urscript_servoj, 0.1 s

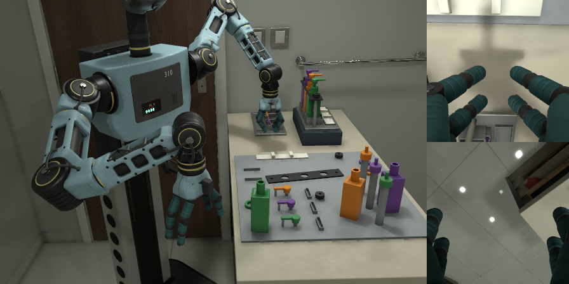R joints 55 45 -44 105 70 -114 -44, 470 -231 187, 0 0 -100, 0 100 0, 112, tips 19 -66 131, 19 66 131, -19 66 131, -19 -66 131. L joints 31 133 -75 132 97 -43 43, 197 486 99, -2 2 -100, -76 -65 0, 24, tips 19 20 131, 19 -20 131, -19 -20 131, -19 20 131. Torso joints 729. Base. Camera 987 -733 720, -61 67 -43, 76 65 -4
servoj([0.9636, 0.7815, -0.7703, 1.8253, 1.2202, -1.9843, -0.7730]) # right
rq_move(0) # right
set_thumb([0.019, -0.066, 0.131]) # right
set_index([0.019, 0.066, 0.131]) # right
set_middle([-0.019, 0.066, 0.131]) # right
set_ring([-0.019, -0.066, 0.131]) # right
servoj([0.5495, 2.3131, -1.3130, 2.3094, 1.6956, -0.7544, 0.7534]) # left
rq_move(200) # left
set_thumb([0.019, 0.020, 0.131]) # left
set_index([0.019, -0.020, 0.131]) # left
set_middle([-0.019, -0.020, 0.131]) # left
set_ring([-0.019, 0.020, 0.131]) # left
set_torso([0.729])
set_base([0.000, 0.000, 0.0000])

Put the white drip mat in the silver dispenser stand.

servoj([0.9634, 0.7818, -0.7699, 1.8252, 1.2211, -1.9843, -0.7731]) # right
servoj([0.5004, 2.1414, -1.1464, 2.2754, 1.6266, -0.8444, 0.9523]) # left
